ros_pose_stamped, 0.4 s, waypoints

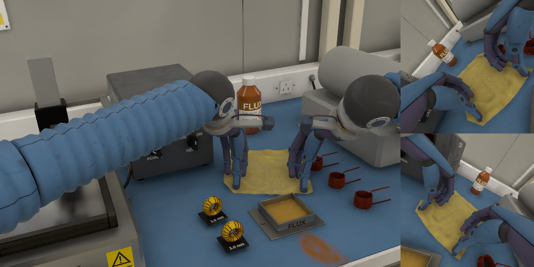R 743 -125 16, 7 26 -96, 97 -22 1, 35, tips 15 16 144, 23 66 142, 6 66 142, -10 66 137. L 806 -12 16, -7 -5 -100, -84 54 3, 34, tips 15 -17 144, 23 -66 142, 6 -65 142, -11 -66 137. Camera 144 291 463, 86 -29 -43, -35 -94 -5
right_pose: {position: {x: 0.7427, y: -0.1251, z: 0.0164}, orientation: {x: -0.775, y: -0.617, z: -0.108, w: 0.082}}
right_gripper: {position: 0.0352}
right_thumb: {thumb_x: 0.0153, thumb_y: 0.0157, thumb_z: 0.1444}
right_index: {index_x: 0.0227, index_y: 0.0656, index_z: 0.1423}
right_middle: {middle_x: 0.0063, middle_y: 0.0662, middle_z: 0.1415}
right_ring: {ring_x: -0.0102, ring_y: 0.0662, ring_z: 0.1370}
left_pose: {position: {x: 0.8060, y: -0.0124, z: 0.0155}, orientation: {x: 0.478, y: -0.877, z: 0.005, w: 0.045}}
left_gripper: {position: 0.0342}
left_thumb: {thumb_x: 0.0151, thumb_y: -0.0166, thumb_z: 0.1444}
left_index: {index_x: 0.0228, index_y: -0.0662, index_z: 0.1419}
left_middle: {middle_x: 0.0058, middle_y: -0.0654, middle_z: 0.1416}
left_ring: {ring_x: -0.0110, ring_y: -0.0664, ring_z: 0.1375}

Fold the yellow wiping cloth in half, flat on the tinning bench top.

right_pose: {position: {x: 0.7411, y: -0.1227, z: 0.0122}, orientation: {x: -0.774, y: -0.617, z: -0.112, w: 0.081}}
right_gripper: {position: 0.0196}
right_thumb: {thumb_x: 0.0149, thumb_y: 0.0241, thumb_z: 0.1444}
right_index: {index_x: 0.0227, index_y: 0.0570, index_z: 0.1423}
right_middle: {middle_x: 0.0063, middle_y: 0.0586, middle_z: 0.1418}
right_ring: {ring_x: -0.0101, ring_y: 0.0582, ring_z: 0.1373}
left_pose: {position: {x: 0.8041, y: -0.0115, z: 0.0107}, orientation: {x: 0.478, y: -0.877, z: 0.005, w: 0.045}}
left_gripper: {position: 0.0209}
left_thumb: {thumb_x: 0.0152, thumb_y: -0.0237, thumb_z: 0.1444}
left_index: {index_x: 0.0228, index_y: -0.0591, index_z: 0.1419}
left_middle: {middle_x: 0.0058, middle_y: -0.0585, middle_z: 0.1415}
left_ring: {ring_x: -0.0110, ring_y: -0.0578, ring_z: 0.1375}
